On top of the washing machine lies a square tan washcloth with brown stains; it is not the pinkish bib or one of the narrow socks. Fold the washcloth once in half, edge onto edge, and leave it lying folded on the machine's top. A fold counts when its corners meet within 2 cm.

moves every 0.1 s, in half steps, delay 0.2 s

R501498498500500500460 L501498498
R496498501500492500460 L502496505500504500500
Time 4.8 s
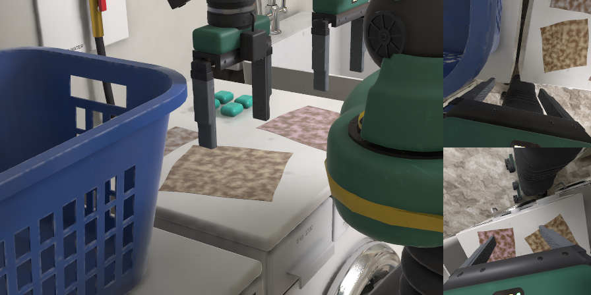C523 R545600550500600500437500422110e580471514 L499596484500600500563500578110e527469439

R489502502500478500460 L505492515500512500500
R481506506500462500500 L508492531500524500500
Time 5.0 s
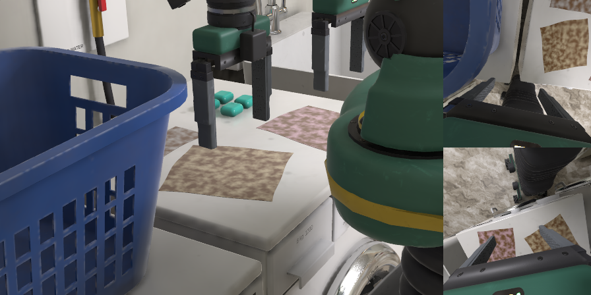C523 R545600550500600500439500421110e579472514 L499595485500600500564500577110e527469440

R471510509500448500500 L511496545500532500500
R466512511500440500460 L513504552500536500500
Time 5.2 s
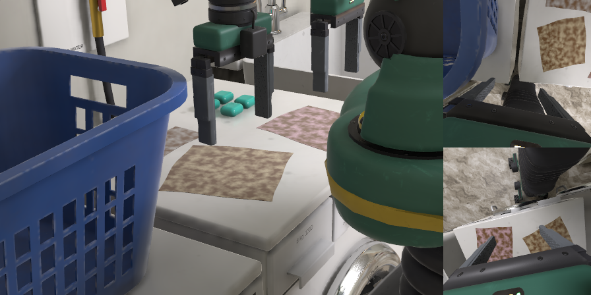C523 R543601551500600500450500413100e578473516 L500595488500600500570500572110e527470441

R464512512502438501470 L513510552500538500500
R465514513501438503500 L513516552502540501500
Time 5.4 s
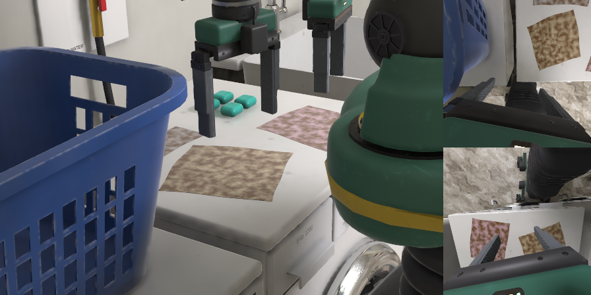C523 R539603552501600499470500404072e576474518 L501595494500600499579500562110e526471444

R467514509499436502500 L512522549502540501500
R467516509500436500500 L513526545502538501500
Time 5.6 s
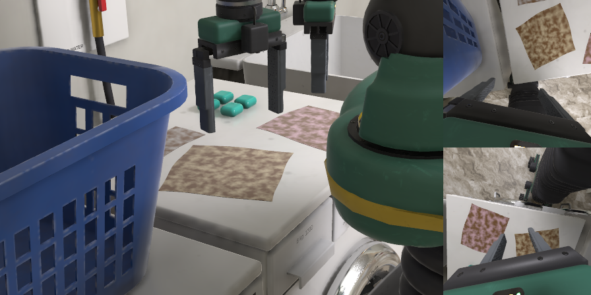C523 R535605554500600500493500400056e574476521 L503597499500600499587500549110e524473448

R467518509502438501500 L511528545502538501500
R469520510501438503500 L510530542502538501500
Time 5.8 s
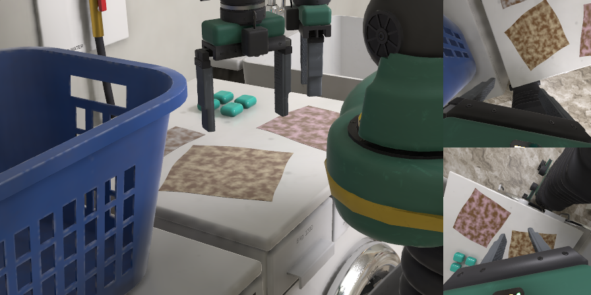C523 R531607555501600500523499403056e572479524 L505601506500600500594500533110e522476452

R469520508499438502500 L511532540500538500500
R471522509500438500500 L512534538500538500500
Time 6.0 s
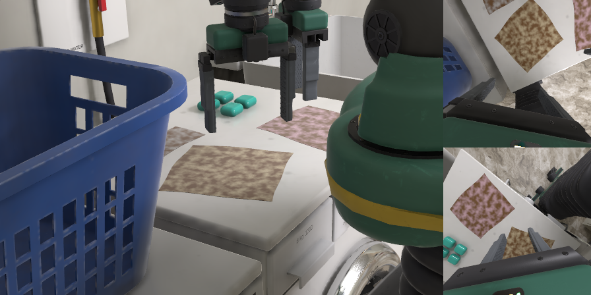C523 R528609556500600500540500408056e571481527 L505604509500600500597500523110e520479457

R474524507502436501500 L510538538502538501500
R476528506502436501500 L509540533503538499500
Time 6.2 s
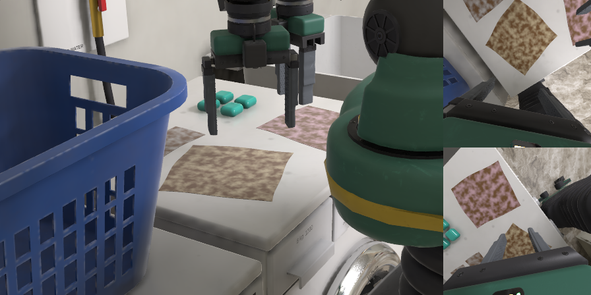C523 R525612558501600499560499420056e569484531 L506608514500600499600500508110e519483461

R479530505501438503500 L508542531503538499500
R484530503499442502500 L506540525502536501500
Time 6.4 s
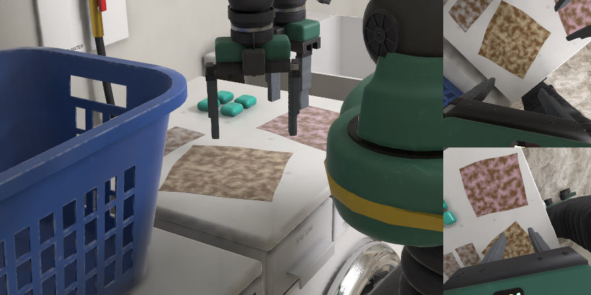C523 R522615559501600500577499436056e567487534 L507612518500600499600500494110e517487465

R489530502500446500500 L506540519502532501500
R494524500502462501500 L504534512502522501500
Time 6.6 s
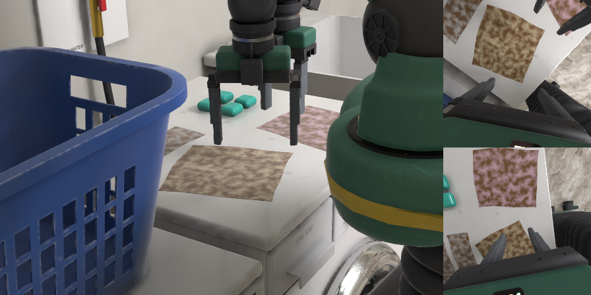C523 R520619559500600499589500455056e567491537 L508617521500600500598500480110e515491468

R497518497 L502526505
R501508496 L500512500
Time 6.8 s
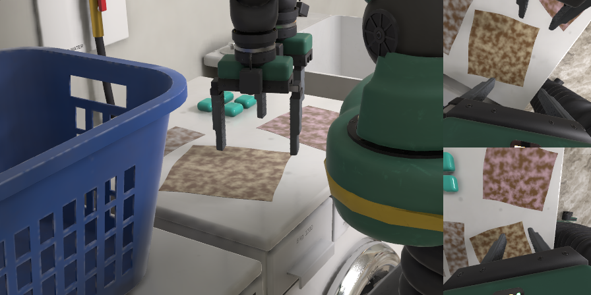C523 R520622560500600500595500470056e566493539 L508621523500600500596500471110e514494471

R501502496 L501504496
R501498496500500500500 L501498496500500500500
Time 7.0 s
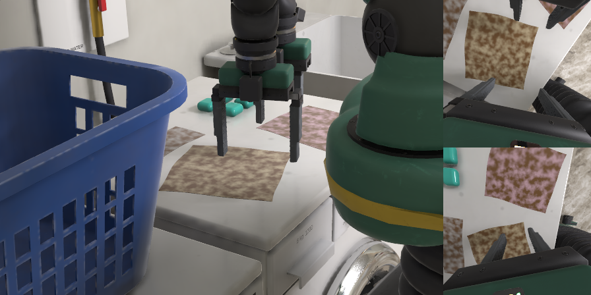C523 R520623560500600500596500471056e565494540 L508623523500600500596500471110e514496472

hold
L499496497500500500460
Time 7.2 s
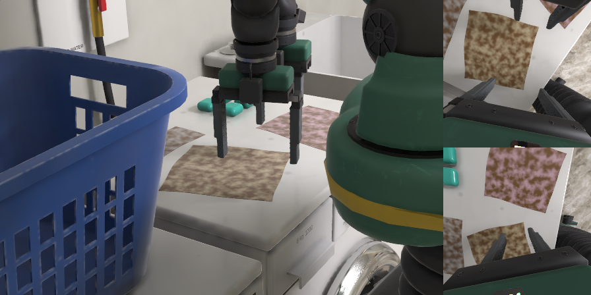C523 R520624560500600500596500471056e565494540 L509624523500600500596500471110e514496472

R498510495 L499510496500500500460
R497530490500498500500 L500530494500498500460
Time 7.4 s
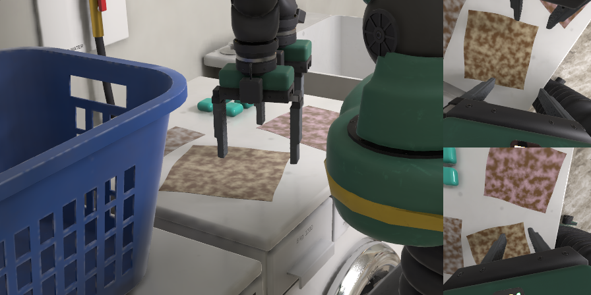C523 R520624560500600500596500471056e565494540 L508624523500600500596500471109e514496472

R497544486502496501500 L501546492500496500461
R495550485502496501500 L501550492502496501500
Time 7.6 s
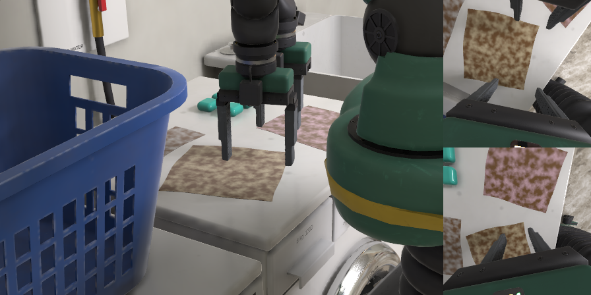C523 R519628559500600500596500472056e563496540 L508628522500600499596500472073e513498473

R496544488 L501544492
R498532493 L502534494
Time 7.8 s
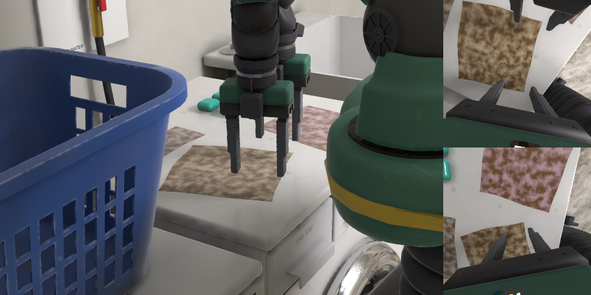C523 R519634557500600500596500473056e561500541 L508634522500600500596500473056e513501476

R499522496 L501522496
R501514498 L501514498
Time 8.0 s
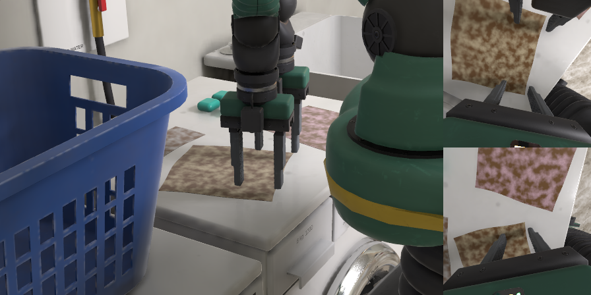C523 R518637557500600500596500473056e559502541 L509637521500600500596500473056e513504477

R501506498 L501506498
R501500498
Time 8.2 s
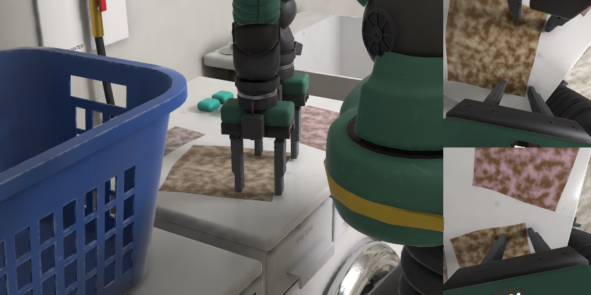C523 R518639557500600500596500473056e558504542 L509639522500600500596500473056e513505478

hold
hold
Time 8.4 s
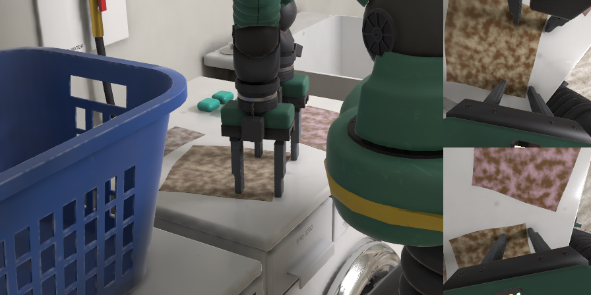C523 R518639557500600500596501473056e558504542 L509639522500600500596500473056e513505478

hold
R501500498500500500460 L501500498500500500460
R501500498500500500460 L501500498500500500460
